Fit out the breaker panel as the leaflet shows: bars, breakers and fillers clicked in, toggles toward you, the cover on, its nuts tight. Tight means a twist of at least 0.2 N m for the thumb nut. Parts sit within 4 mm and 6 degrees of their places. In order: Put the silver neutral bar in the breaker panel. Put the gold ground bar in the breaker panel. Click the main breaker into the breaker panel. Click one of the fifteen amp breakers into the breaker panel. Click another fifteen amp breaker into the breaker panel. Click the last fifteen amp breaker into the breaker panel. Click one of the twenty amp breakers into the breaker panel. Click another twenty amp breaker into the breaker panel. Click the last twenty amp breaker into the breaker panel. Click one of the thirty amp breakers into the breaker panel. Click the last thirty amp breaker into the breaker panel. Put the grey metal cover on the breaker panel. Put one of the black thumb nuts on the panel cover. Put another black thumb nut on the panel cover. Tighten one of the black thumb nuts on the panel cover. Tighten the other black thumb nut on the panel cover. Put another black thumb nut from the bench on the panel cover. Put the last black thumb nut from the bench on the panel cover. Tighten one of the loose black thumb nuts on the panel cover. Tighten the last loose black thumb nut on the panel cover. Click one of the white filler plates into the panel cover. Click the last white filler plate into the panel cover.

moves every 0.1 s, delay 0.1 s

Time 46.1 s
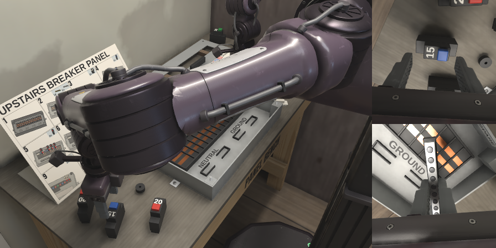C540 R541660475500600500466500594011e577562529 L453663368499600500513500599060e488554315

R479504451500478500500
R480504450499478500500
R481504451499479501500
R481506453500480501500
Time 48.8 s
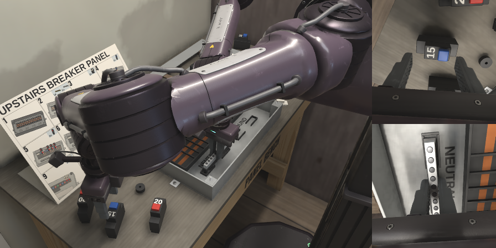C540 R521681424500600500419500558011e536579488 L453663368500600500513500599060e488554315

R502506501
R502506501
R502505500
R503504501
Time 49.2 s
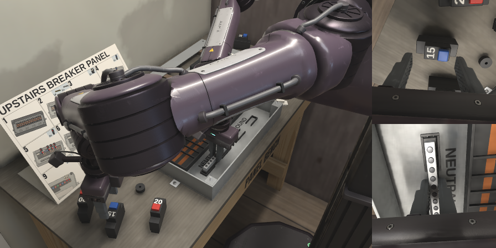C540 R520683424500600500419500559011e536580488 L453663368500600500513500599060e488554315

hold
R503504501
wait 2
R503501501
R503499501
R503498501
hold
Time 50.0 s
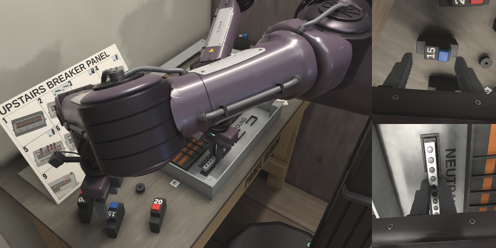C540 R520683424500600500419500559011e536580488 L453663368500600500513500599060e488554315

hold
R503498501500500499517
hold
hold
R503498500500500500500
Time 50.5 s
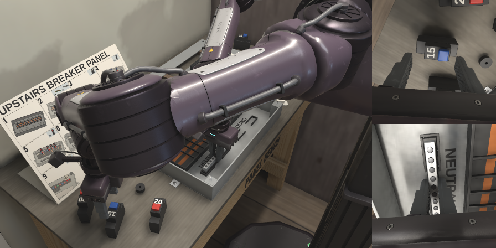C540 R520683424500600500419500559011e536580488 L453663368500600500513500599060e488554315

hold
R502499501
hold
hold
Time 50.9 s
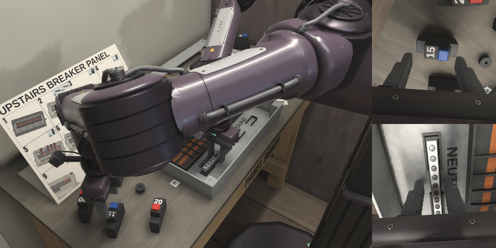C540 R521682424500600500419500559028e536580488 L453663368499600500513500599060e488554315

hold
hold
R501493500
R501485501
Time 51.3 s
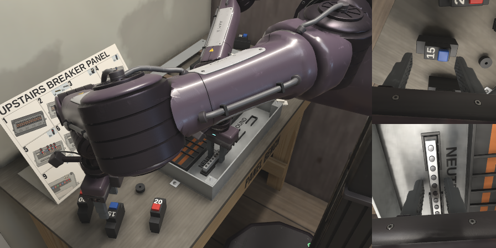C540 R521682424500600500419500559028e536579488 L453663368500600500513500599060e488554315

R505476505
R510471509
R519472520e507481524
R527476529500500500504
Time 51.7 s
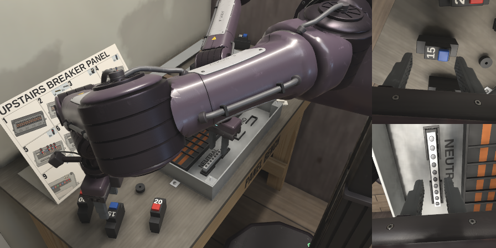C540 R523673426500600500419500559028e537575492 L453663368500600500513500599060e488554315

R532483536
R533489539
R534494540
R535497540500501500500e539490537
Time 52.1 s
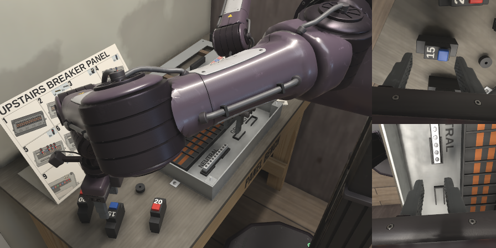C540 R535665440500600500419500559032e546569508 L453663368500600500513500599060e488554315

R536499541e546488536
R536500542
R536499540
R535498537e569494526
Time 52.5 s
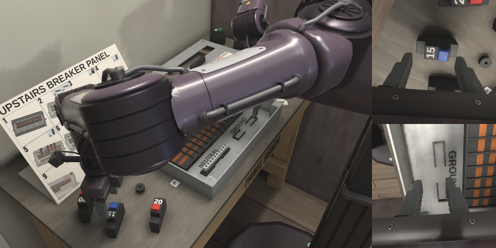C540 R550665458500600499420500560032e567565524 L453663368500600500513500599060e488554315

R536499537e580496518
R538501538500501500500
R536500538
R535499539
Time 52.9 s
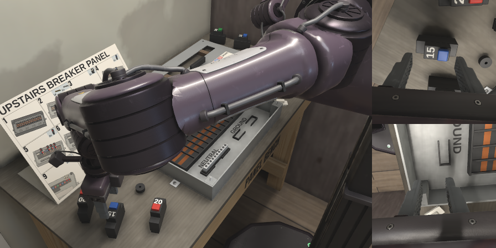C540 R566664475500600499420500560032e602562532 L453663368500600500513500599060e488554315

R536498541
R537499543
R536501542501501500500
R535502539
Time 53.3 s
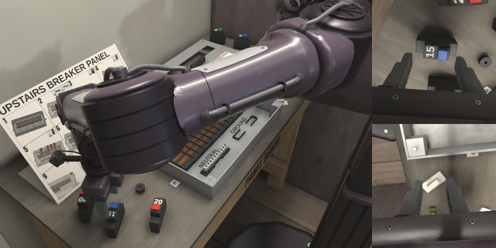C540 R581664493499600499420500560032e640556521 L453663368499600500513500599060e488554315

R535503539
R536504541
R536507539
R533510536500501500500
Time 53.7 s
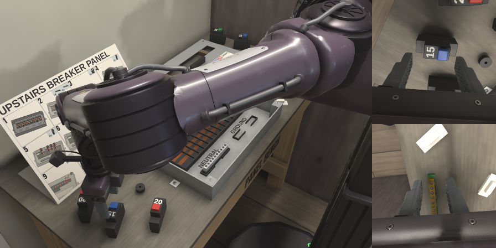C540 R596665511499600499421500561032e657550507 L453663368499600500513500599060e488554316

R526514529e501500499
R517516520e498504503
R509514511
R505510504
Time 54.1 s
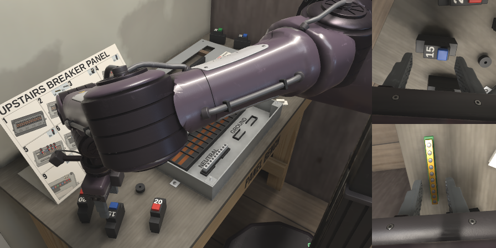C540 R608672524499600499421500561032e658550505 L453663369499600500513500599060e488554316

R502505501
R501501499
hold
R501499499
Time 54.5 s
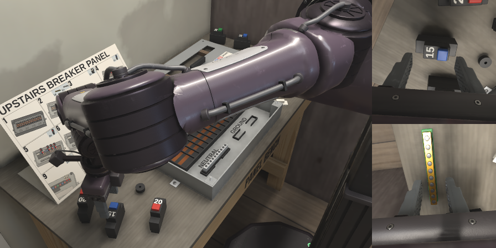C540 R608674525499600499421500562032e657550506 L453663369499600500513500599060e488554316

hold
hold
R500500499
R500500498
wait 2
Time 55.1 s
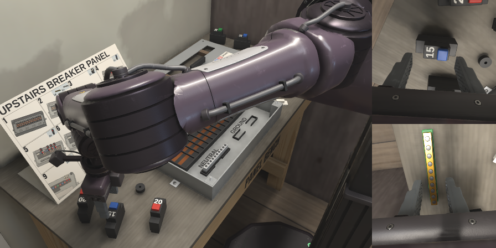C540 R608674525499600499421500562032e657550506 L453663369499600500513500599060e488554316

hold
R500505497
R500511495
R501516496
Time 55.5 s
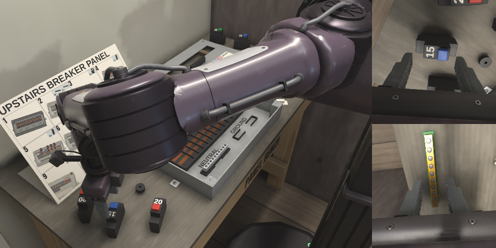C540 R608676524499600499421500561032e657550507 L453663368499600500513500599060e488554316

R501518496e484502517
R501514497e482499517
R501509498501500499468
R501505498
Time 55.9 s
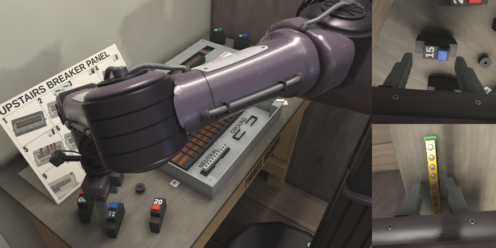C540 R608684523500600500421500561032e650551514 L453663369500600500513500599060e488555315

R501501499e494499505
hold
hold
R501500499
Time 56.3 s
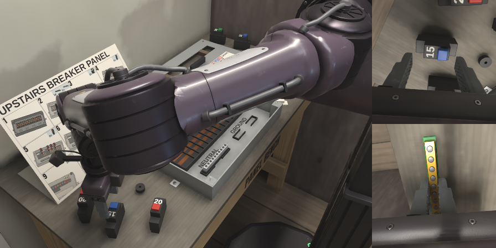C540 R608684523500600500421500562012e648550515 L453663368499600500513500599060e488554315

hold
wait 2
R501494499
R501485498
R498473498
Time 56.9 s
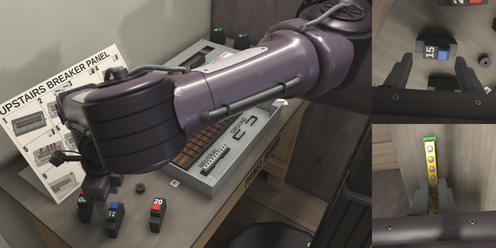C540 R608682523500600500421500562011e649550514 L453663369499600500513500599060e488554315

R495465496
R486463490
R477467484e506499493
R468476478e498505504
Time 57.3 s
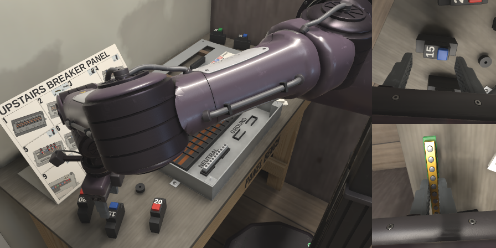C540 R604668520500600500421500562011e655545507 L453662368499600500513500599060e488554315

R461485474499499500500e485511518
R457493470e473514528
R456497469e463517533
R458499466500499500500e455519533
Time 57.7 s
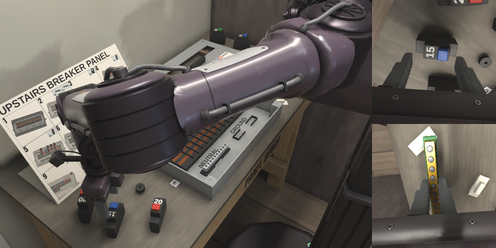C540 R584662506501600499421501561011e646551517 L453663369500600500513500599060e488554316

R460500465
R463500462
R466498460500499501500
R468498458
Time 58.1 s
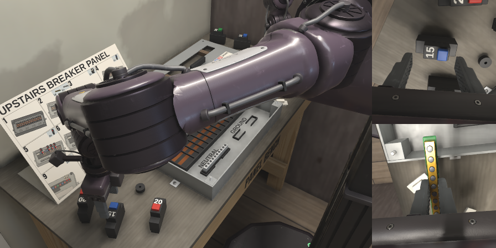C540 R569662492500600500420500560011e628558527 L453663369499600500513500599060e488554315

R469499457e426517511
R471501454e420519502
R474505454500499500500e424521493
R480515459
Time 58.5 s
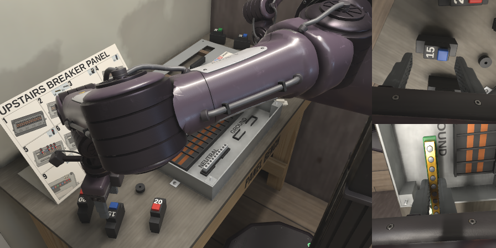C540 R554663471500600500419500559011e589569531 L453663368499600500513500599060e488554315

R485523468
R492529480
R497530491
R499523499
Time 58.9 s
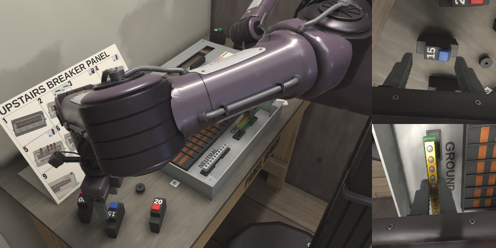C540 R550674461500600500419500559011e577576526 L453663368500600500513500599060e488554315

R500513502
R500505501
hold
hold
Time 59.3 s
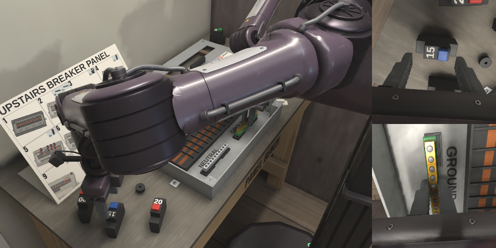C540 R549679461500600500419500559011e577580524 L453663368499600500513500599060e488554315

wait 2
R501499501
hold
R502499501
hold
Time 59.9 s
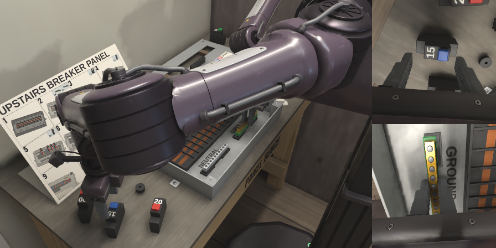C540 R549679461500600500419500559011e577580524 L453663368499600500513500599060e488554315

hold
hold
R500500501
R499500502
R498501502500501500500
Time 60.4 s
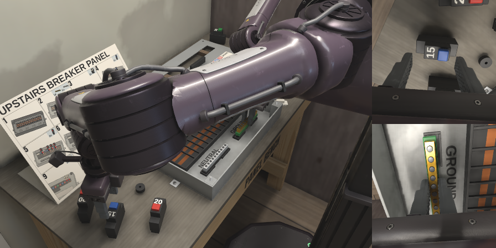C540 R549679462500600500419500559011e577580525 L453663368499600500513500599060e488554315

R499503502
R501506501
R502507501
R501506501
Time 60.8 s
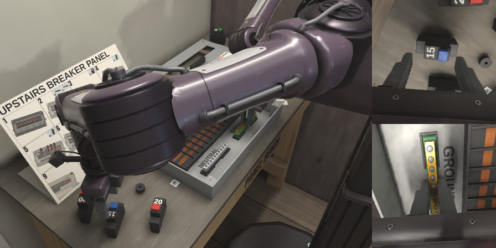C540 R548681462500600500419500559011e577580524 L453663368499600500513500599060e488554315

R500505501
R500504501
R500503501
hold
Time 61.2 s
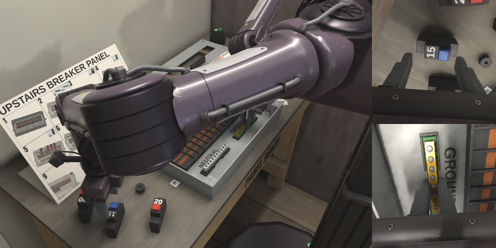C540 R549683462500600500419500559011e577581524 L453663368499600500513500599060e488554315

hold
R501499502
R501497501e497496501
hold
hold
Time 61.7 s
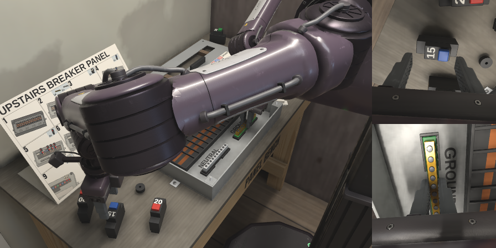C540 R549683462500600500419500559011e577581524 L453663368500600500513500599060e488554315

hold
R501497501500500500517
R500497502
hold
hold
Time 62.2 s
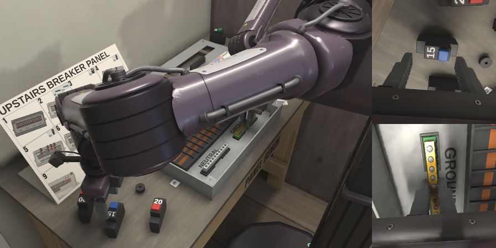C540 R549683462500600500419501559011e576581524 L453663368499600500513500599060e488554315

hold
hold
hold
hold
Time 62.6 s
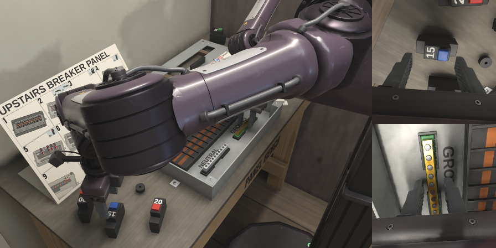C540 R548682463500600500419500559028e577580524 L453663368499600500513500599060e488554315

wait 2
R501493500
R501485502
R502478509
R504473519
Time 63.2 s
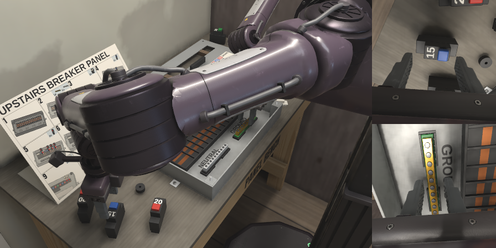C540 R548676464500600500419500559028e578577526 L453663368500600500513500599060e488554315

R505475533
R506481546500500500532
R506487552
R506491553
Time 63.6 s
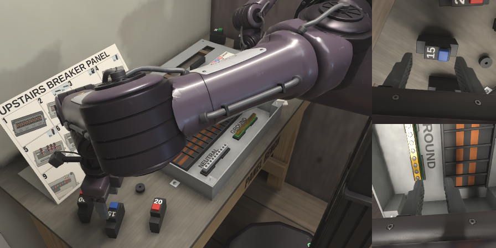C540 R550668482500600500419500559028e597567532 L453663368499600500513500599060e488554315

R505494552
R504496551500501500500
R506497553
R508497554
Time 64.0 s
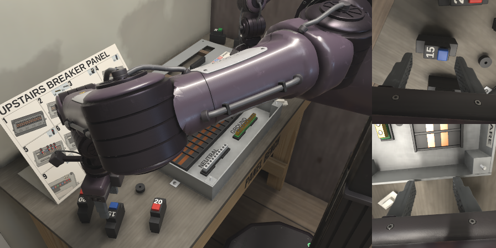C540 R552666502500600499420501560059e609563532 L453663368499600500513500599060e488554315

R509496553
R509496552
R509496551
R510496550
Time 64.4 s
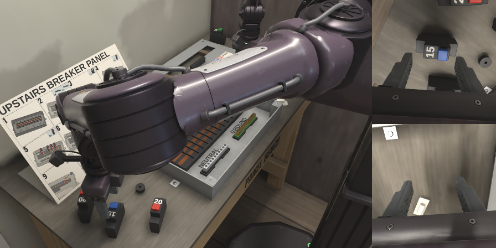C540 R556664529500600499420501560060e621559530 L453663368499600500513500599060e488554315

R513497549
R518497549
R522496548500501501500
R525496546
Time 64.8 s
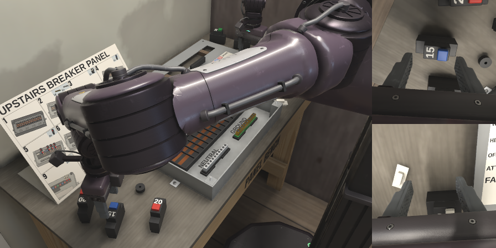C540 R563663551500600499420501560060e624558529 L453663369499600500513500599060e488554315

R524499540
R519502531
R512503520
R506503510
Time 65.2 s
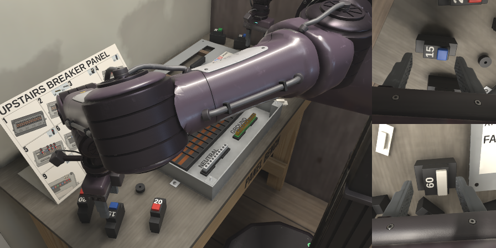C540 R571664564499600499420500561060e625558528 L453662369499600500513500599060e488554315

R502502503
hold
hold
hold
R501499499
